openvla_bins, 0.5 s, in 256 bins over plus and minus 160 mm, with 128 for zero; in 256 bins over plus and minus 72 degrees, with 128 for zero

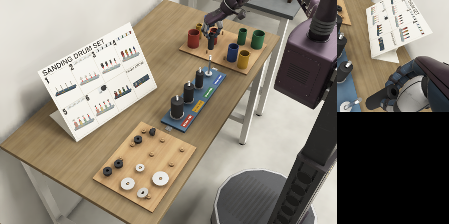R 175 -309 1481, 0 66 75, -100 6 -6, 17, tips 12 24 104, 20 53 105, 5 53 105, -9 35 47, -18 35 43. Base. Camera 1107, 0 -67 -74

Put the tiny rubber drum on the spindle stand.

128 139 126 128 128 128 6 127 121 133 129 132 130 128 132 130 128 129 128 128 128 128 128 128 128
